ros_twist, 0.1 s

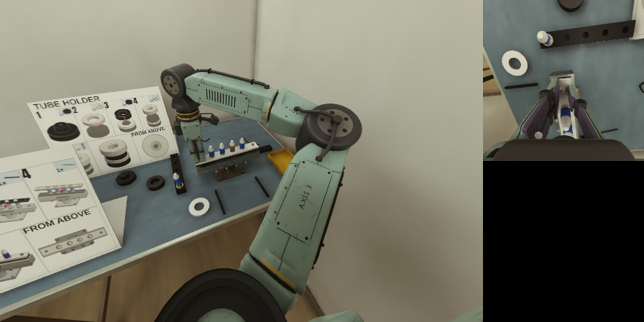R 695 4 120, 0 0 -100, 100 1 0, 15. Base. Head -16 43. Camera 236 -23 495, 70 -20 -68, -28 -96 0

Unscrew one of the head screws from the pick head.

twist: {linear: {x: -0.002, y: -0.004, z: 0.000}, angular: {x: 0.01, y: -0.01, z: -2.22}}
gripper: {position: 0.015}
cmd_vel: {linear: {x: 0.000, y: 0.000}, angular: {z: 0.00}}
head: {pan: 0.00, tilt: 0.00}
